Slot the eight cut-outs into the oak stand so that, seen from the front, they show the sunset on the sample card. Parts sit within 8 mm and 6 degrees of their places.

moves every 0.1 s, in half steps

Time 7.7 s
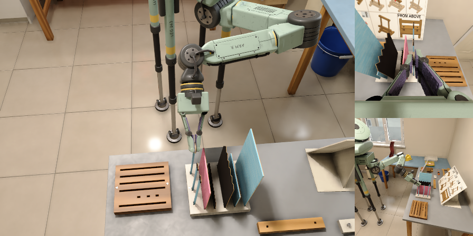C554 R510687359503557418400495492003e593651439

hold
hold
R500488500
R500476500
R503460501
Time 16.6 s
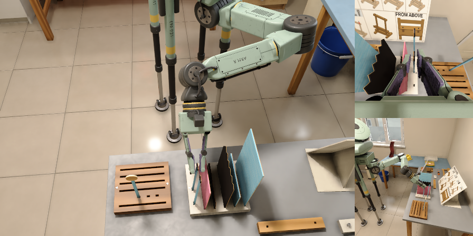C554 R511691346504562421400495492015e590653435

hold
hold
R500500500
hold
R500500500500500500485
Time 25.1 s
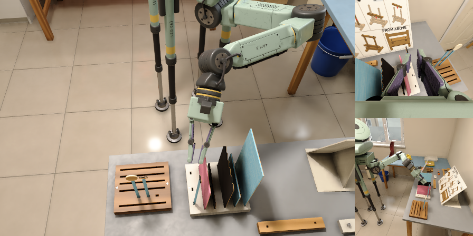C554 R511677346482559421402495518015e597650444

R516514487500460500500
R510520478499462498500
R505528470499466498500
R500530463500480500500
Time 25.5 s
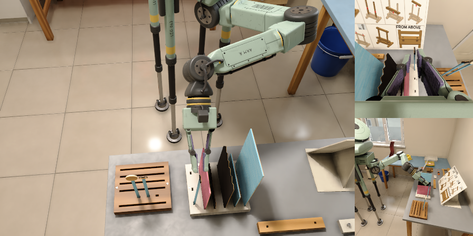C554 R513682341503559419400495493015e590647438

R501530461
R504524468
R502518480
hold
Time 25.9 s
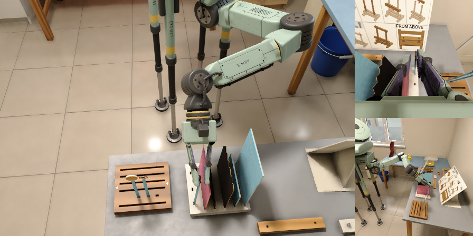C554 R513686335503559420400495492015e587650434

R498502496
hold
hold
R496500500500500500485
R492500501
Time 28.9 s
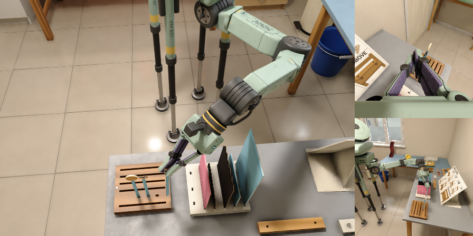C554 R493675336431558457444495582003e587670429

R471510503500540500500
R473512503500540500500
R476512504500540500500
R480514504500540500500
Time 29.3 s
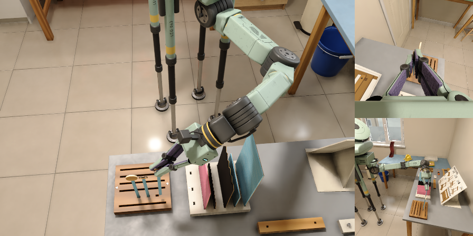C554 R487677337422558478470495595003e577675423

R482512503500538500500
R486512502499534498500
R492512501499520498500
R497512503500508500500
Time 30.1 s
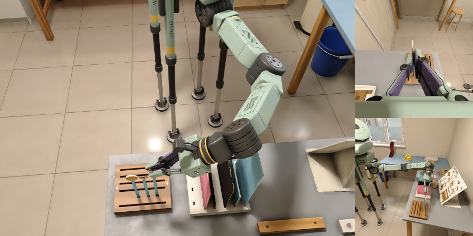C554 R484681337419558497493495600003e567675418

hold
hold
R500502500
R500504500
R500508500
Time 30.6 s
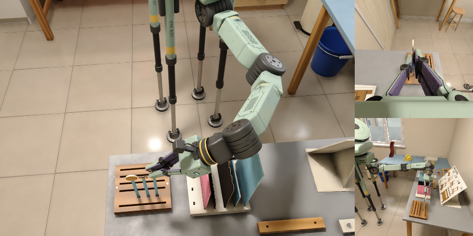C554 R484681337419558497493495600003e567676418

R500512500
R500512500
R498512501499500498500
R496512502
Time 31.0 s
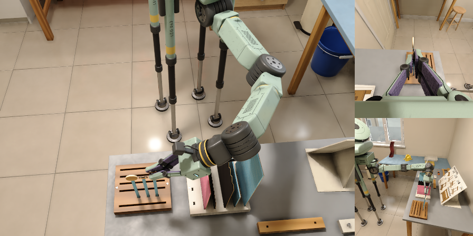C554 R484684337419559497493495600003e567677418

R496512502501500497500
R498512501
R498510501
hold
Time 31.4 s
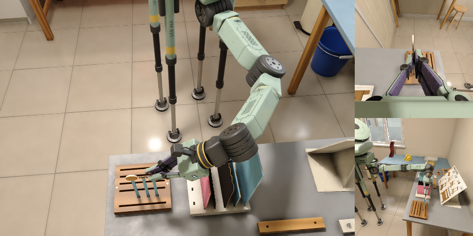C554 R484686337420559497493495600003e567678418

hold
R500502500500500500514
R500502500500500500509
hold
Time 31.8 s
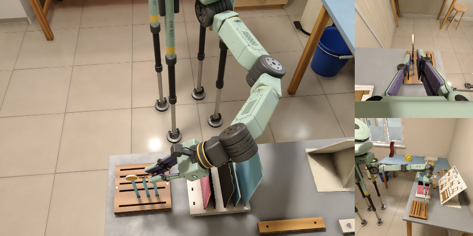C554 R484687337420559497493495600013e567678418

hold
R502498499
R511492500
R522484500500498500500
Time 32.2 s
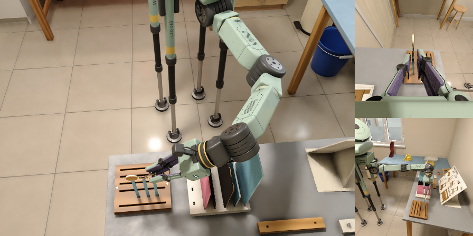C554 R485685337420559497492495600015e568678418

R536478504500486500500
R547476509500472500500
R556476516498464501500
R556476526499462503500
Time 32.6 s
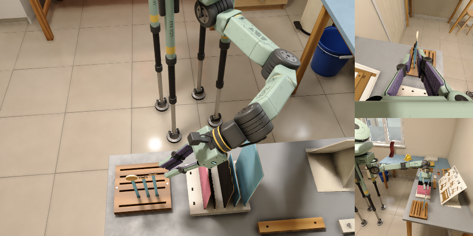C554 R495681340422559480472496596015e580677425

R558476535499460503500
R558474541501460502500
R563472547501460502500
R563474552501462502500
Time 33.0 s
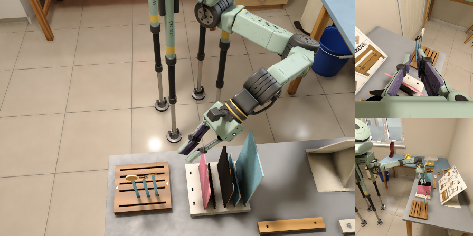C554 R508675349431558457445496583015e599675440

R566476550499462503500
R568478550498462501500
R573480552500462500500
R576482553501460502500
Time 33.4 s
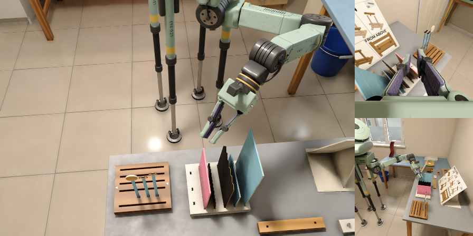C554 R523671360445557439424496565015e612668458

R575484551499460503500e538470591
R572486548500460500500e530474583
R570490544500462500500e521472578
R569494541500460500500
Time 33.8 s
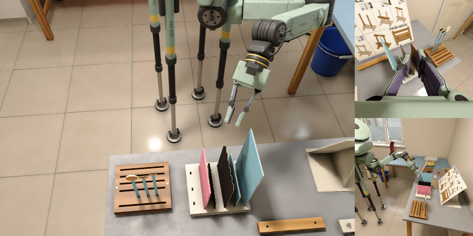C554 R536668369462556426410496544015e619662476

R561502531500460500500
R549506523500460500500
R538514513498460501500
R525520503498460501500
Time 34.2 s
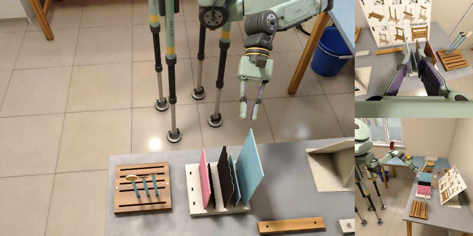C554 R547669374484555418401496516015e620655486

R512530488500462500500
R501534476500466500500
R496534465500478500500
R496532458
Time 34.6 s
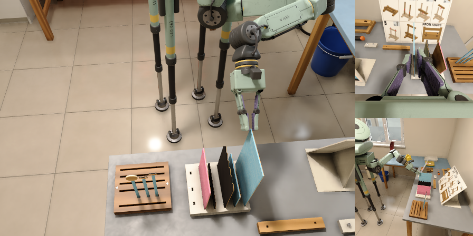C554 R548677368504554416400495492015e616651477

R501524465
R501516476
R501508487
hold
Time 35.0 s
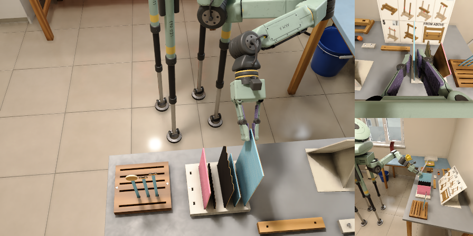C554 R548680364504555416400495492015e615653473

hold
hold
R497498499500500500485
R495498498
hold
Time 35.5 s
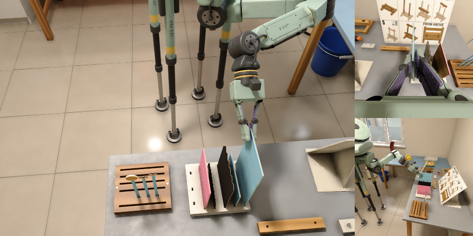C554 R548679363504554416400495492008e615652472

hold
hold
hold
hold
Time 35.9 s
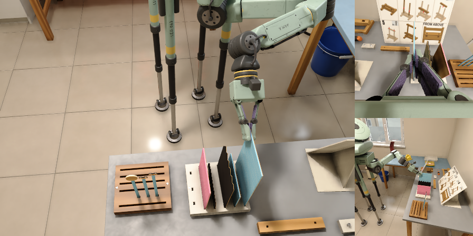C554 R548679363504555416400495492003e615652472

R502486499
R502468499
R502442499
R504424498
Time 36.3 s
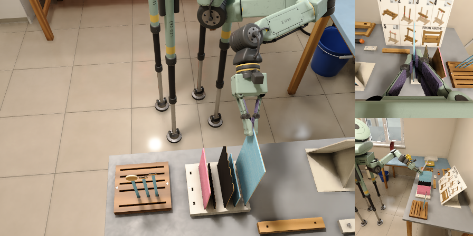C554 R548671363504555416400495492003e614650472

R504410494498504501500e489460509
R501402491497508499500
R493398488497512499500e490488487
R486398486498514501500e489506468
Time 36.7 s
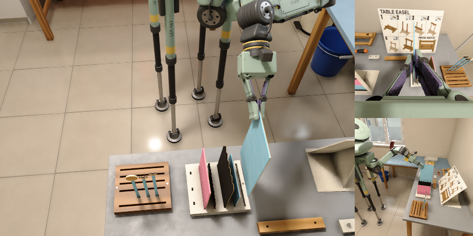C554 R547650361498554416400495499003e612643473

R482404482498520501500e487504464
R474414478497524499500
R464430476496530500500
R455450475496534502500
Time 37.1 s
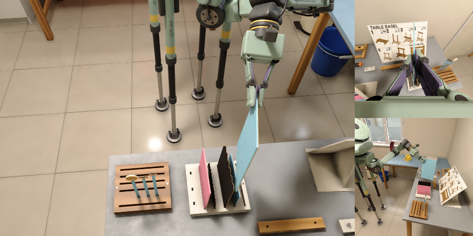C554 R541634357482554418402495518003e609643465

R445468473498536501500
R439484473498538501500
R434498471498540501500
R434510471498540501500
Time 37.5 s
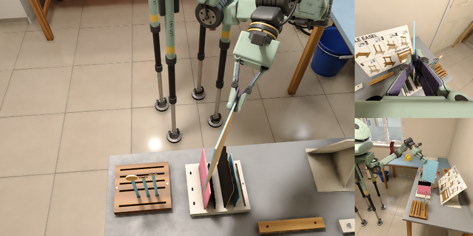C554 R528631351460553425411495544003e604647455

R431524470498540501500
R429534471498540501500
R431544468498540501500
R430552468498540501500
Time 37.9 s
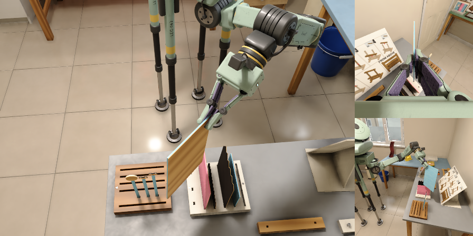C554 R514639345440553440427496568003e598656442

R432560467499540503500
R434566467499540503500
R441566466498540501500
R446564470498540501500
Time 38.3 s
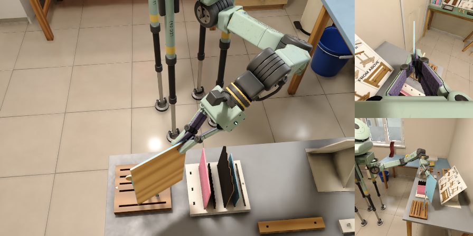C554 R501652338425552460450495587003e587667430

R452564474498538501500
R458566476498538501500
R461564479500538500500
R466556481500536500500
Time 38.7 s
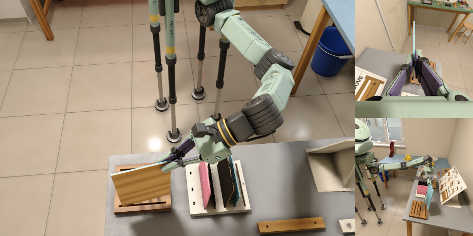C554 R492666333416551482477495597003e574674421

R474548485500532500500
R480542489498526501500
R490530496498516501500
R497518499500506500500
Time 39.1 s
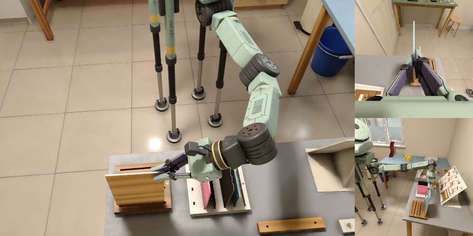C554 R488673331414551496493496600003e562674416

R502508499
R500504500
hold
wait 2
R500502500
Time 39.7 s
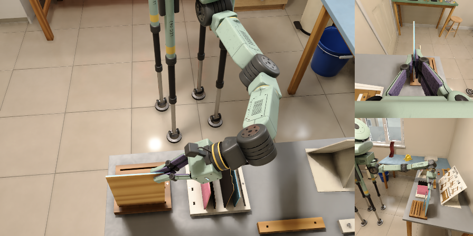C554 R488674331414551496492495600003e562675416

R500506500
R503508501
R503508501
R503508501
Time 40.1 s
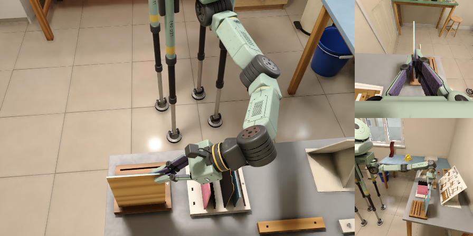C554 R489676331414551496492495600003e562676416

R504506500
R504506498
R497506499501502497500
R491508499500502496500
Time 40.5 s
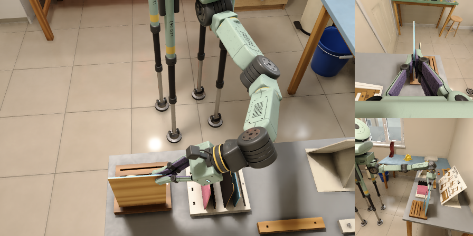C554 R489677331414551496493495600003e562676416

R491508499500500496500
R491508499500500496500
R492508501
R494506500
